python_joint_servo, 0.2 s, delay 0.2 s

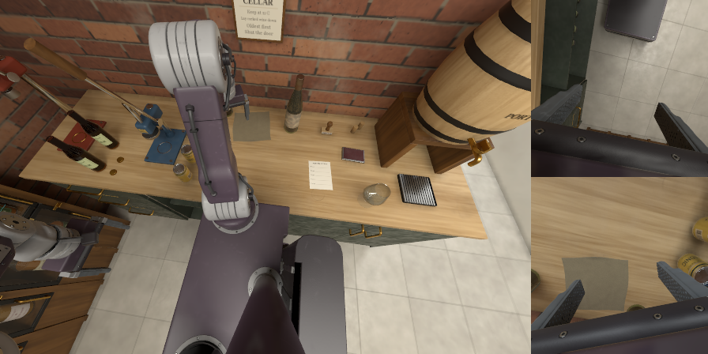R joints 77 19 109 1 45 -14, 150 -554 206, 4 -11 -99, 90 44 -1, 110. L joints -33 33 91 0 56 33, 405 -35 185, 0 0 -100, 0 100 0, 110. Torso joints 769. Camera -51 -63 759, 6 -42 -91, -99 -13 0
right.servo_j([1.340, 0.334, 1.901, 0.022, 0.784, -0.237])
right.gripper.move(0.110)
left.servo_j([-0.568, 0.567, 1.595, 0.001, 0.978, 0.568])
left.gripper.move(0.110)
torso.move(0.769)

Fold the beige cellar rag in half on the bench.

right.servo_j([1.446, 0.401, 1.803, 0.022, 0.778, -0.094])
